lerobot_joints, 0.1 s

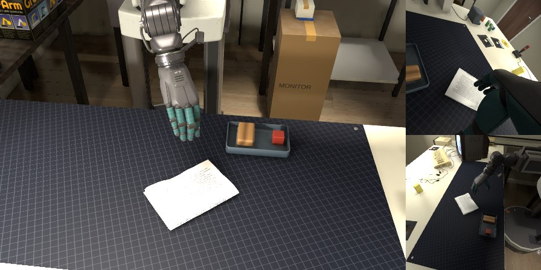R joints -13 95 13 9 -68 -19, 589 166 145, -13 -7 -99, 85 50 -15, 93, tips 15 -9 122, 21 103 119, 4 104 123, -13 102 120, -28 101 99. Torso joints 561. Camera 1291 281 725, -74 -8 -67, -11 99 0
{"j1.pos": -13.0, "j2.pos": 94.7, "j3.pos": 13.4, "j4.pos": 9.2, "j5.pos": -67.7, "j6.pos": -19.0, "grip.pos": 100, "thumb_x.pos": 14.7, "thumb_y.pos": -8.9, "thumb_z.pos": 122.1, "index_x.pos": 21.2, "index_y.pos": 102.6, "index_z.pos": 119.3, "middle_x.pos": 4.0, "middle_y.pos": 104.1, "middle_z.pos": 123.1, "ring_x.pos": -12.9, "ring_y.pos": 102.2, "ring_z.pos": 120.1, "little_x.pos": -28.0, "little_y.pos": 100.8, "little_z.pos": 98.8, "t1.pos": 561.2}

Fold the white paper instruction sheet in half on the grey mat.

{"j1.pos": -12.8, "j2.pos": 95.1, "j3.pos": 12.1, "j4.pos": 9.2, "j5.pos": -68.1, "j6.pos": -18.9, "grip.pos": 100, "thumb_x.pos": 14.8, "thumb_y.pos": -9.9, "thumb_z.pos": 122.1, "index_x.pos": 21.1, "index_y.pos": 103.5, "index_z.pos": 118.9, "middle_x.pos": 4.0, "middle_y.pos": 105.1, "middle_z.pos": 123.2, "ring_x.pos": -12.9, "ring_y.pos": 105.1, "ring_z.pos": 119.1, "little_x.pos": -27.9, "little_y.pos": 101.3, "little_z.pos": 98.2, "t1.pos": 561.2}
